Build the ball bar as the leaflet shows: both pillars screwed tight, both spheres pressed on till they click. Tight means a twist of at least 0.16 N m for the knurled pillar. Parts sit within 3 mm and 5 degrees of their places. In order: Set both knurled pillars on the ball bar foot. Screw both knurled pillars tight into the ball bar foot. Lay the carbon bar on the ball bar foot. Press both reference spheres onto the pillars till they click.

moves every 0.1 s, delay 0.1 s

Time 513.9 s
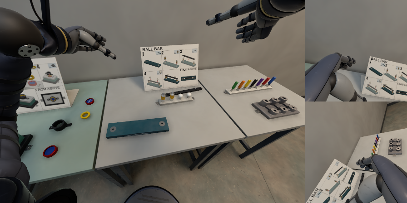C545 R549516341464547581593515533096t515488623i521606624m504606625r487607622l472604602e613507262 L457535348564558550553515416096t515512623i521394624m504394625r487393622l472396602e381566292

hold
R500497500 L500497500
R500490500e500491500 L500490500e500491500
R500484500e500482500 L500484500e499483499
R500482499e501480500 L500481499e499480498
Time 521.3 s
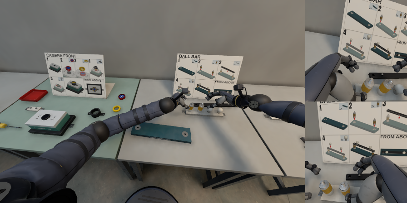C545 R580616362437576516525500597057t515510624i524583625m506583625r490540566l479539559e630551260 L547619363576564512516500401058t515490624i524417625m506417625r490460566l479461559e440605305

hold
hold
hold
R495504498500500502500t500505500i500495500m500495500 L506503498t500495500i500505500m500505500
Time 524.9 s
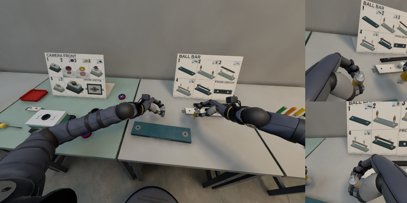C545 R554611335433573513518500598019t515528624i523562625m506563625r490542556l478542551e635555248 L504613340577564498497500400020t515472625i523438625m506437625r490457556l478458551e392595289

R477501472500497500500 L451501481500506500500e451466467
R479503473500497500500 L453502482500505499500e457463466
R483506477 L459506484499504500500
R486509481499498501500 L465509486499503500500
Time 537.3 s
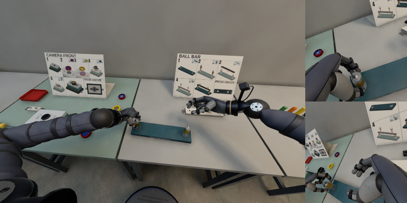C545 R543596332406531485494526596037t515521624i524572625m506573625r490540566l479540559e633567250 L476623329534594498494500400033t515477625i524429626m507429625r490460565l478461560e379584281

R500503496485527526500 L502499499501499510500
R498502496485528523500 L502500499500499510500e515501517
R497501496484528521500e503480501 L501500501500498509500
R498500497482528518500e502480507 L501500501500498509500
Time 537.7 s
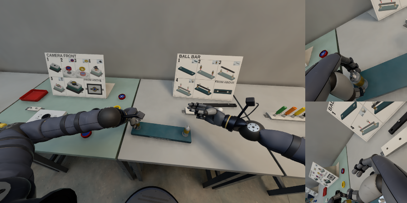C545 R543596333403494522516550585037t515521624i524572625m506573625r490540566l479539560e635568243 L476623329520598500496500400033t515477625i524429626m507429625r490460566l478461560e385586289

R499502496478527516500 L501500500500499510500
R498502495475526515500 L502500500500499510500
R497501495472526513500 L502500499500498509500
R496500494468525509500 L501500500500498507500
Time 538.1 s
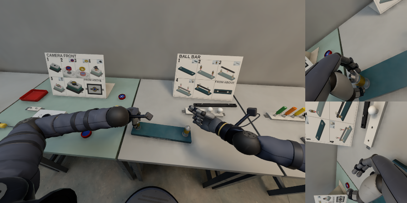C545 R543596332423489563530580552037t515521624i524572625m506573625r490540566l479539560e635561247 L476623329506600500499500400033t515477625i524429626m507429625r490460566l478461560e392587295

R495500493466524505500 L501500500500499505500
R495500493466522500500 L500500500500499502500
R495499493465520497500
R495499494464519495500 L500500500500499500500
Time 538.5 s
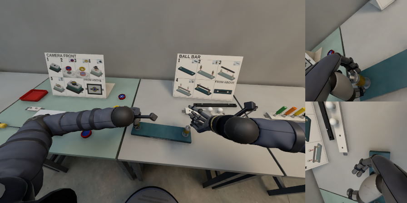C545 R543598329449524583536593494037t515521624i524572625m506573625r490540566l479539560e629552263 L476623329500600500501500400033t515477625i524429626m507429625r490460566l478461560e396588298

R494499494464519495500 L500500500
R494499495464520496500
R494499496464521497500
R493499497465523499500
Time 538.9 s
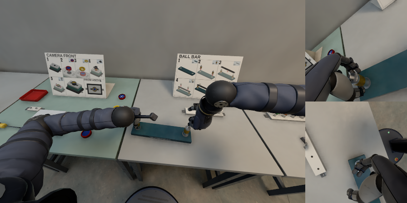C545 R542601325476570567532571437037t515521624i524572625m506573625r490540566l479539560e617541280 L476623329500600500502500400033t515477625i524429626m507429625r490460566l478461560e397588298

R494500498466524500500e473500525
R495503498467525500500e475499521
R496504498468526500500e480505517
R497503497471526501500e486513513
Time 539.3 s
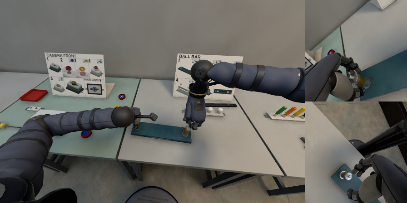C545 R541602322496596528503528404037t515521624i524572625m506573625r490540566l479539560e605539291 L476623329500600500502500400033t515477625i524429626m507429625r490460566l478461560e397588298

R499506497476520500500
R500514499487500499500
R499523500496482500500
R499528499500477500500e484511511
